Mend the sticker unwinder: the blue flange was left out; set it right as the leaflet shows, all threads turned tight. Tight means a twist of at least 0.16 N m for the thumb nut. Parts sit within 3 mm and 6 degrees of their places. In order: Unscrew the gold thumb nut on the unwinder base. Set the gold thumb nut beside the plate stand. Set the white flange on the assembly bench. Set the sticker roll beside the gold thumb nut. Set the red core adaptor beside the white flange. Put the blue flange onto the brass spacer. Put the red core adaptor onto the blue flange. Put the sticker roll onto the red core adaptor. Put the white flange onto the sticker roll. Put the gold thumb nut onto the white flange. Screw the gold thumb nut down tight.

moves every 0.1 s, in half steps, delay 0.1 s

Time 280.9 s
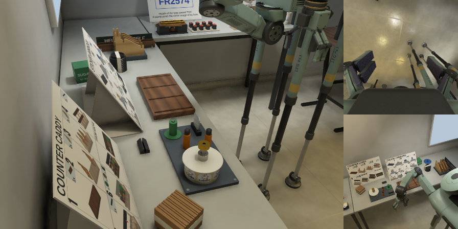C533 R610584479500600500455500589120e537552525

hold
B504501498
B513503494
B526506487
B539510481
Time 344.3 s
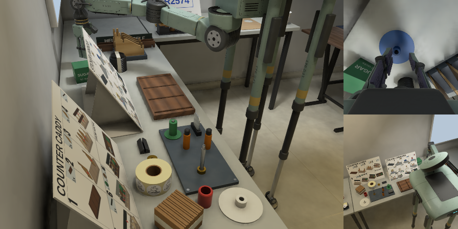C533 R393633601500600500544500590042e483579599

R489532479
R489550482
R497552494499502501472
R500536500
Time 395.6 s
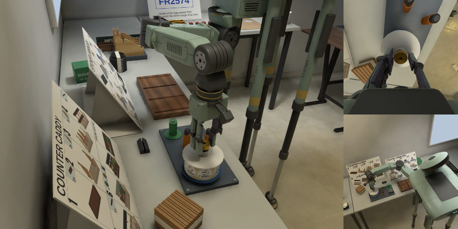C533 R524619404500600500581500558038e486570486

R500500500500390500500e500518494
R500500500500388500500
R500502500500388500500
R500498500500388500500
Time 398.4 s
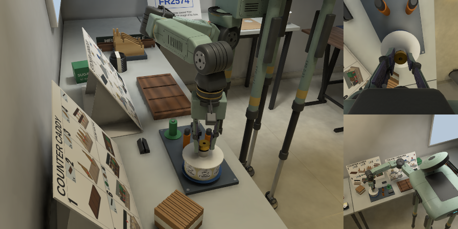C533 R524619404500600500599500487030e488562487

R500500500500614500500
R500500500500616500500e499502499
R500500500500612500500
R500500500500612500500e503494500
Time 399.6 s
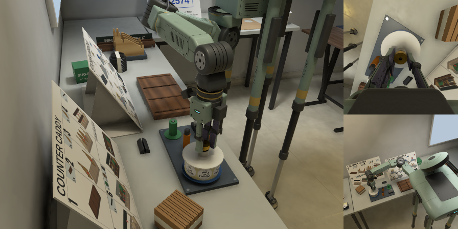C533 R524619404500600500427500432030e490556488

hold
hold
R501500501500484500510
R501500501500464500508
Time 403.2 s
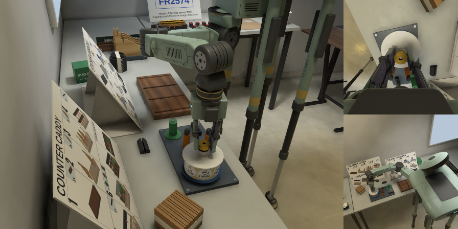C533 R524619404500600500400500497030e486577484

R500500500500610500500
R500500500500614500500
R500500500500614500500
R501500499500612500500
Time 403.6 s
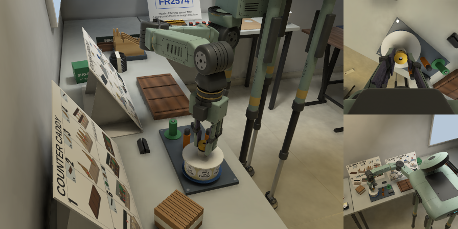C533 R524619404500600500428500569030e486572485

R501500499500616500500
R501500499500616500500
R500500500500614500500
R500500500499614499500
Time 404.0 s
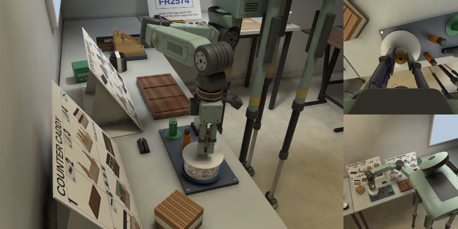C533 R524619404499600500504500600030e487569486

R501500499500612500500
R501500499500614500500
R501500499500616500500
R501500499500614500500
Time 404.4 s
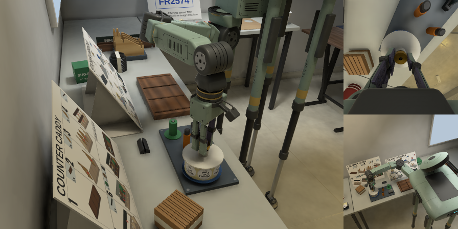C533 R524619404500600501576500565030e487566486

R501500499499616501500e502490504
R501500499499614501500
R501500499500612500500
R501500499500614500500
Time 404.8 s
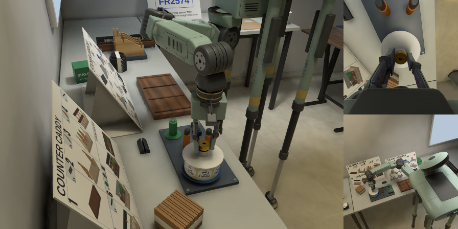C533 R524619404500600501599500487030e488563487

R501500499499612501500
R500500500499614501500
R500500500500616500500e503488503
R501502499500612500500e496510499
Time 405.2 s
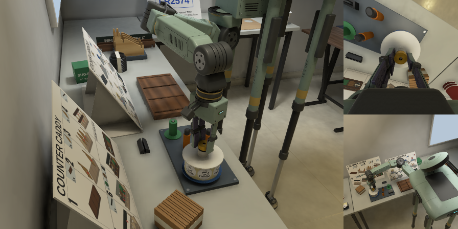C533 R524619404500600500557500418030e489559488

R501502499500612500500e497510497
R501500499500612500500
R500500500500592500500
R500500500500566500500
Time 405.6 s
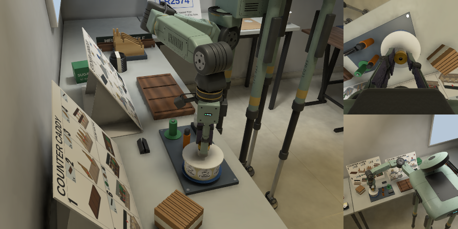C533 R524620404500600500482500402030e489559488

R503500500500538500500
hold
hold
hold
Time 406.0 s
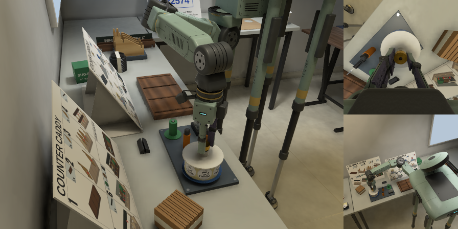C533 R524620404500600500461500408030e490557488

R503500500500500500514
hold
hold
hold
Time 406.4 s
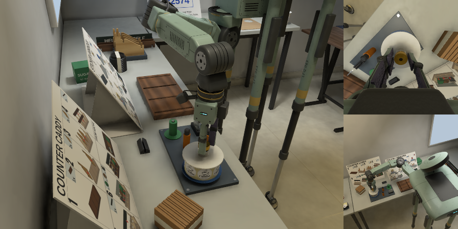C533 R524620404500600500461500408040e490557488

hold
hold
R500488500e497508500
R500466500e496510499
R506446503500500500536e501500499
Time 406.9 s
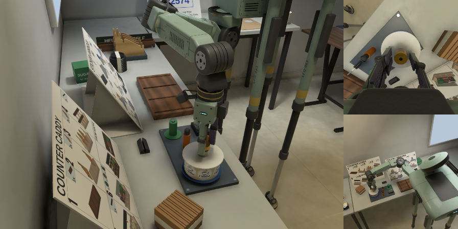C533 R524619404500600500461500408044e490557488

R516434506
R534440510
R557456515
R563474517
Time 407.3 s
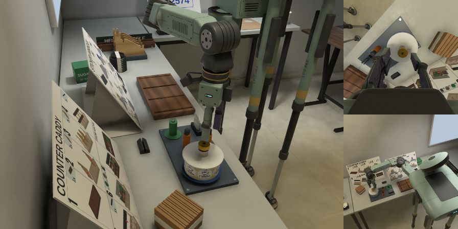C533 R527606405500600500460499408055e491554488

R550484514
R530490509
R513498504
hold
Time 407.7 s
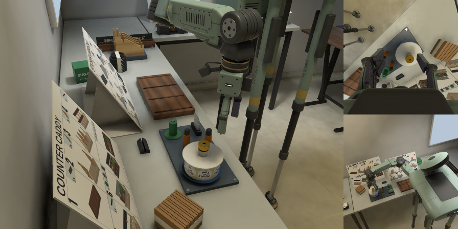C533 R538602408499600500460499408080e494551487

hold
hold
hold
hold
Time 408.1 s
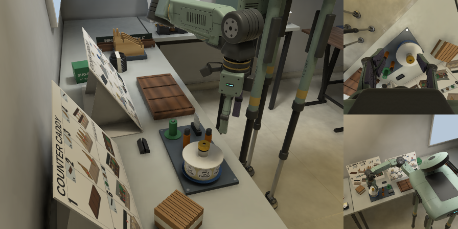C533 R538602408500600500461500408080e494551487

hold
hold
hold
hold
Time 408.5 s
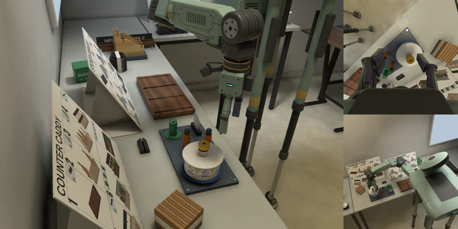C533 R538602408500600500461500408080e494551487

done
